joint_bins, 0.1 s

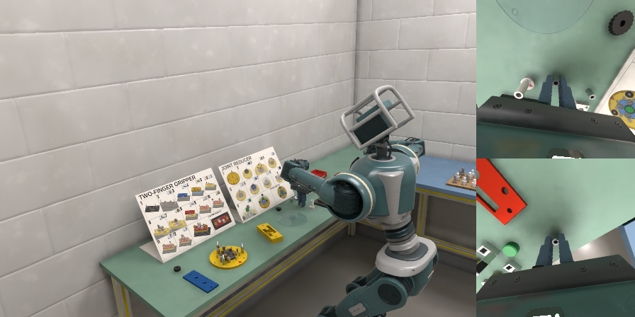R joints 72 86 -82 68 -88 81 6, 365 -650 23, -1 -1 -100, -40 -92 1, 13. L joints 94 -12 -111 57 105 -75 -24, 484 -110 22, 0 0 -100, 100 -1 0, 13. Torso joints 316. Base. Camera -553 1338 861, 68 -66 -31, -71 -70 -6

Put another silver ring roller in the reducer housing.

128 128 128 128 128 128 128 1 128 128 128 128 128 128 128 0 128 128 128 128
